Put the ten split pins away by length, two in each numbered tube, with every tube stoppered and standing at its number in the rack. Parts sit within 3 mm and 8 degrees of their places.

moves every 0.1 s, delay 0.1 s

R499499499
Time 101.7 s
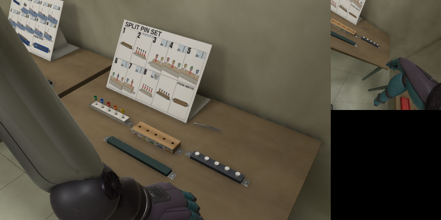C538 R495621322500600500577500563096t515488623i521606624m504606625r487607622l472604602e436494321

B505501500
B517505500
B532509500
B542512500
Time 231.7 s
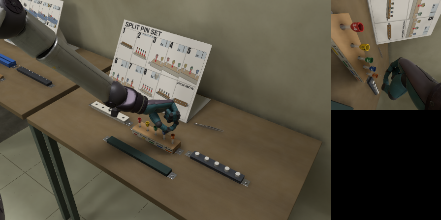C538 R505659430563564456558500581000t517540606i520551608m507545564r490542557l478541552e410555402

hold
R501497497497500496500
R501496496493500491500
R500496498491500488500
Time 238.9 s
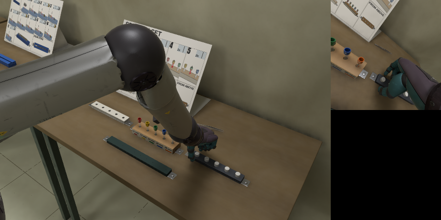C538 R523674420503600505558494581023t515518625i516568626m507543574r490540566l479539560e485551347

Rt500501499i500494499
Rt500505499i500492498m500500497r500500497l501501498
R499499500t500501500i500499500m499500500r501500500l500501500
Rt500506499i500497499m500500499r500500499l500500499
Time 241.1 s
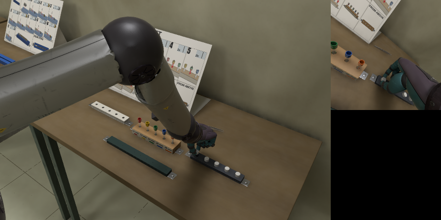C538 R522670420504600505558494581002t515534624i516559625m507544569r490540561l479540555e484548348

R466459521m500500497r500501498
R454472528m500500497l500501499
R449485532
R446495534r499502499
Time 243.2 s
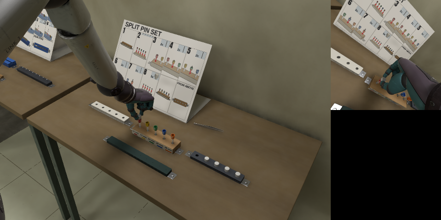C538 R474661452503600505558494581003t515533624i516559625m507544565r490542558l479541553e444534386

R500505498
R500504498t501508499i501492498
Rt501509498i501491497m500500499r500501499l500501499
R499499498t501510497i502489496
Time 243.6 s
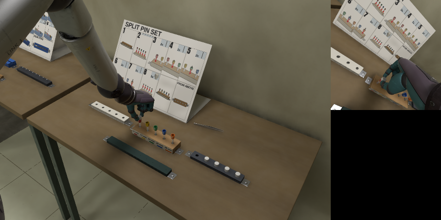C538 R474662452504600505558494581003t515534624i516559625m507544565r490542558l479541553e445535386

R499495498t501512496i502488496r500501498l500501498
R500493498t501513496i502487496m500501499
R500493498t501509498i501492498
Rt501506498i501495498
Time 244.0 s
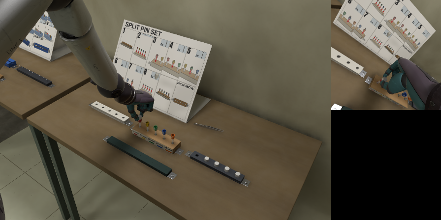C538 R474662452503600505558494581002t516534624i516558625m507545564r490543556l478542551e445534386

Ri501494498m500499501r500499501l501499501
R500498499
hold
hold
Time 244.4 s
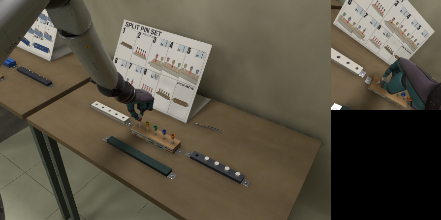C538 R474661452503600505558494581003t516534624i516559625m507545564r490542557l478541552e444533385

hold
R499501499
R499504500t500504499i500495499m500500501r500500501l500500501
R498505500t500501500i500498500m500500501r500500501l500500501
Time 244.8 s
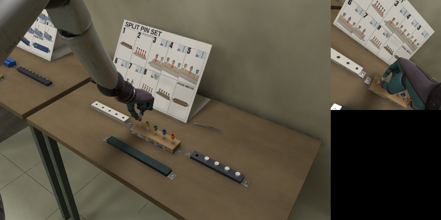C538 R474661452504600505558494581003t516534624i516559625m507544564r490542557l479541552e444533385

R499504500t500499500i500501500m500500499r500500499l500500499
Rt500497500i500503500m500500499r500500499l500500499
Rt500495500i500505500
R500500498t500493500i500507500m500498503r500498503l500500502
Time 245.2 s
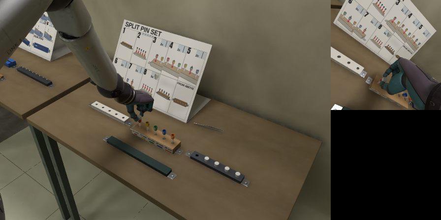C538 R474663452503600505558494581006t515532624i516561626m507544564r490542557l478541552e444535386

Rt500496500m499499507r500499506l501498506
Rr500499506
Rm500500504r500499503l500500503
Rm500500502r500500502l500500502
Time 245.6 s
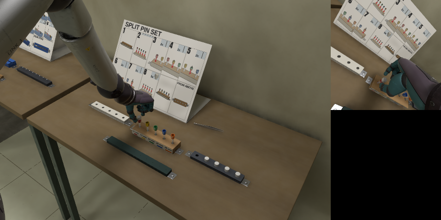C538 R474663452503600505558494581014t515527624i516568626m506543570r490540563l479539557e444535386

R500497498i500498499m500501504r500500503l500500502
R504486496t500505499i500494498m500501502r500500502
R511476493t499502500i499498500m500501502r500500502
R526477483t500503500i500497500r500501500
R540485472t501507498i501492498m500500497r500501498l501500498
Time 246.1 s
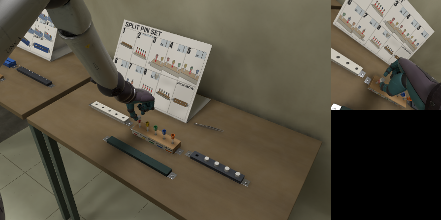C538 R475660452504600505558494581009t515529624i516564625m506544573r490540566l478539559e445532385

R550494464t500499500i500501500m500500501r500500501l501500501
R555497461t500497501m500500501r500499501
R554498461l500500501
R553499461
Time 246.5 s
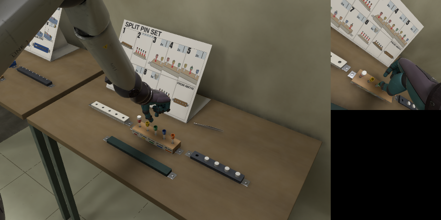C538 R490656442504600505558494581008t515530624i516563625m506544574r490540566l479539560e457530374

R553500462
R555500462
R555501462
R555501461
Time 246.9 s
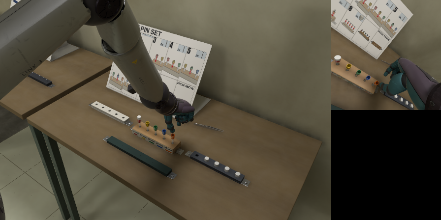C538 R508656430504600505558494581011t515528624i515565625m506544574r490540566l479539559e471532360

R553504461
R548511463
R533527474
R517541486
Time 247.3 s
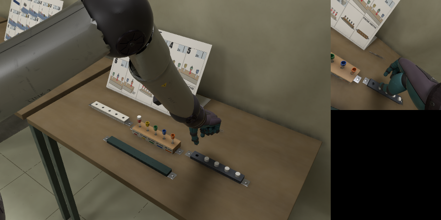C538 R526658418504600505558494581011t515528624i515565625m506544574r490540566l479539559e482538345

R504543495
R500535498
R499520499
hold
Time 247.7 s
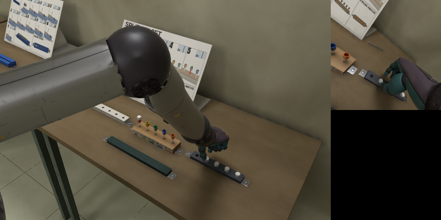C538 R531671415503600505558494581011t515528624i515565625m506544574r490540566l479539559e487551341

hold
R499500499
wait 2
R499501499
R500503499t500506500i500496500
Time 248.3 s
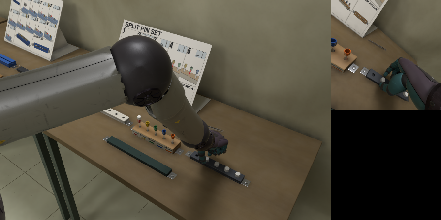C538 R531673414503600505558494581011t515528624i515565625m506544574r490540566l479539559e488553341

R500503499
Rt500505500i500496500
Rt500505500i500496500
R499499500t499500500i500498500
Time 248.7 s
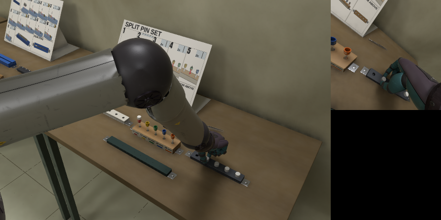C538 R531674414503600505558494581005t515533625i515562625m506544574r490540566l479539559e488554341

R498494501t500505498i501496498
R496485503t501510496i502491496m500500497r500500497l500500498
R491470506t502515495i502487496
R486458509m500500497r500500497l501500497
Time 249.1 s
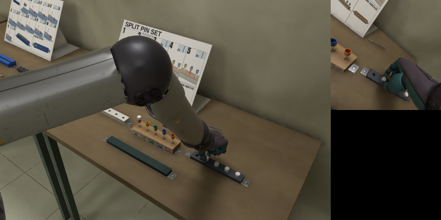C538 R530673415503600505558494581003t515534624i516560625m507544573r490540565l479539559e487553342

R476454516t501513496m500500497r500500497
R466459522m500500497r500500497l501501498
R456472529m500500497r500500497l500500498
R450485533
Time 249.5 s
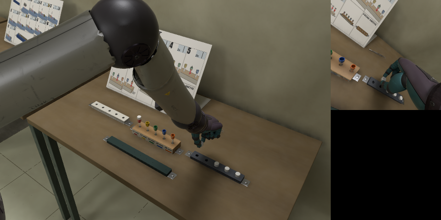C538 R524659419504600505558494581002t515535624i516560625m507544569r490540561l479540556e482538347

R446494535t502513496m500500497r500501497l500500498e468485545
R445498535
R445499535m500500497l500501498
R445499536m500500497r499501498l500501498
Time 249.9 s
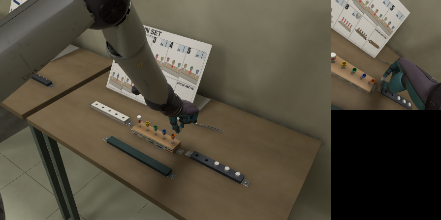C538 R506655431503600505558494581002t515535624i516560625m507544566r491540558l479540553e471531360

R445500536
R448501534
R459508525m500501499r500502499l500501499
R473513515
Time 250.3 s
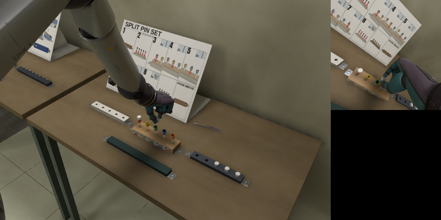C538 R486656444503600505558494581002t515535624i516560625m507544563r490541556l478541551e453529378

R487512506
hold
R499502500
hold
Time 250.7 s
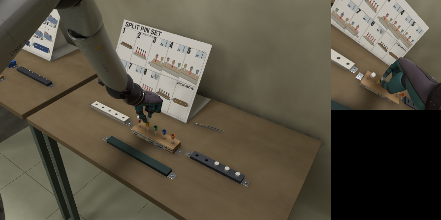C538 R481659447503600505558494581002t515535624i516560625m507545562r490543556l478542551e451532380

hold
hold
R500499498
R501500497
R501502497
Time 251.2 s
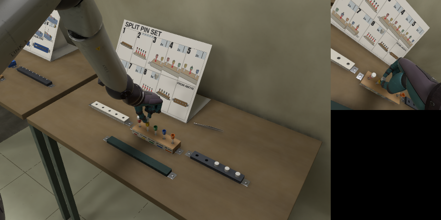C538 R481660447504600505558494581002t515535624i516560625m507545562r490543556l478542551e451532381

R500504497
R500506499
R499508499
R500507499
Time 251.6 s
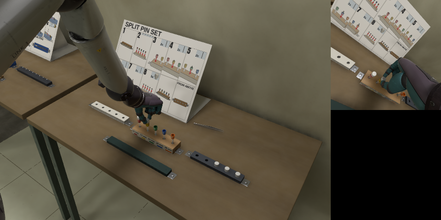C538 R481661446503600505558494581002t515535624i516560625m507545562r490543556l478542551e452533381

R500506499
hold
hold
R499500498
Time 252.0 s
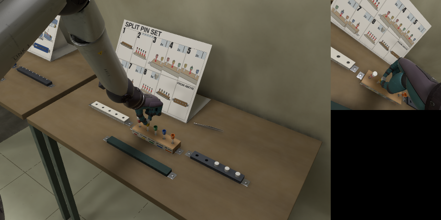C538 R481662447504600505558493581002t515535624i516560625m507545562r490543556l478542551e452535381

R499496498
R499495498
R500494498t503512496i502488495
hold
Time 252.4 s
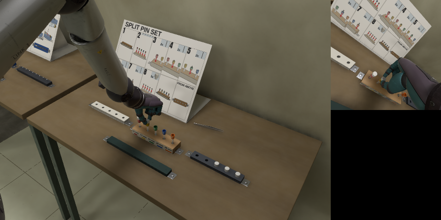C538 R481662447503600505558494581002t515535624i516560625m507545562r490543556l478542551e452533381

hold
hold
hold
hold
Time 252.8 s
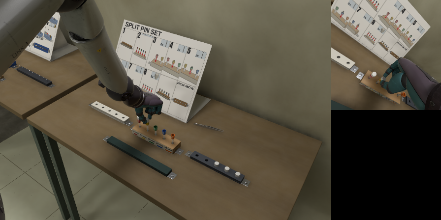C538 R481661447503600505558494581002t516535624i516560625m507545562r490543556l478542551e452533381

R500500499
R500502498t501509497i501491497
R500503498t500503499i500497499
R500503498t500499500i500501500
Rt500497500i500503500
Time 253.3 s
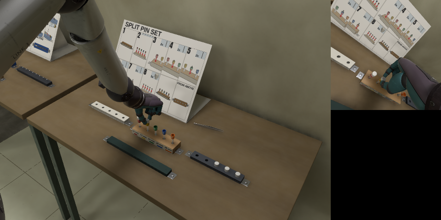C538 R481662446503600505558494581004t516534624i516560625m507545562r490543556l478542551e452533381

Rt500495500i500505500
Rt500493500i500506500m500499505r500498504l500498504
Ri500504500m500499504r500499504l500499503
Rt499497500m499500506r500498507l501498506
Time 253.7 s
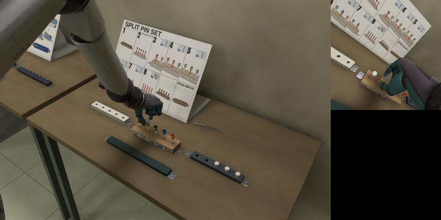C538 R481662446504600505558494581012t516528624i516566625m507544565r490542558l478540553e452534381

Rm499500506l501500503
R502493497t500503500i500501500m500499507r500499506l501499505
R507483494t500508499i500496500m500499503r500500502l500500502
R519478486t500501500i499500500m500500503r500500502l500499502
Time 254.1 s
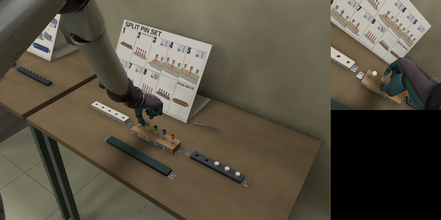C538 R482660446503600505558494581011t515529624i516567625m506543573r490540565l479539559e452533380

R533482475t500505499i500495499m500501500r500500499l501500500
R545490467t500499500i500499500m500500501r500500501l500500501
R552495463t501506499i501494499m500500499r500500499l500500499
R554497462t500496501i500501501m500500501r500500501l500500501
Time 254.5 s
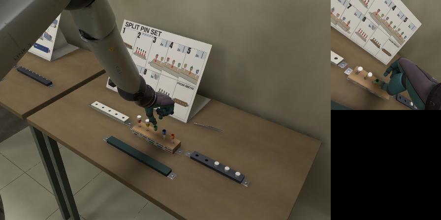C538 R493656439504600505558494581007t515532624i516564625m506544574r490540565l479539559e459529373

R554498462t500501500i500499500r499500500l501500500
R554498462t499495501i499503501r500500501l500500501
R554498462
R555499462
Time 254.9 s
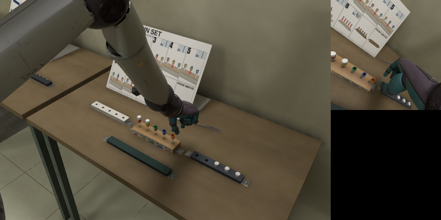C538 R511656427504600505558494581009t515530624i516565625m506544574r490540566l479539560e472531359

R555499462t500499500
R555503463
R552509464
R542521471
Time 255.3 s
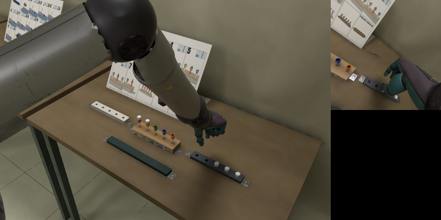C538 R530656415503600505558494581011t515528624i515565625m506544574r490540566l478539560e482537343

R525535482
R509542492
R500539498
R499528499
